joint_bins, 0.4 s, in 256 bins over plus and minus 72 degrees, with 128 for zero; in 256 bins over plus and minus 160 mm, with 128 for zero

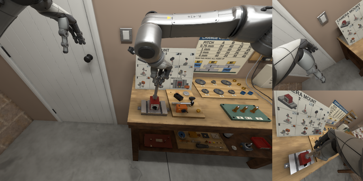R joints 108 45 -81 103 -98 106 -59, 555 -78 194, 0 0 -100, 71 -71 0, 6, tips 17 40 134, 26 62 135, 6 62 135, -11 47 60. L joints 75 68 -24 119 80 -110 58, 586 293 353, 0 0 -100, -100 0 0, 104, tips 9 10 133, 25 -112 135, 7 -113 135, -11 -113 131. Torso joints 646. Base. Camera 141 6 484, 77 4 -64, 5 -100 0

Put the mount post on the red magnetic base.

131 128 122 128 130 123 129 0 128 128 128 128 128 128 128 128 128 128 128 128 128 128 128 128 128 128 128 255 128 128 128 128 128 128 128 128 128 128 128 128 128 128 128 128
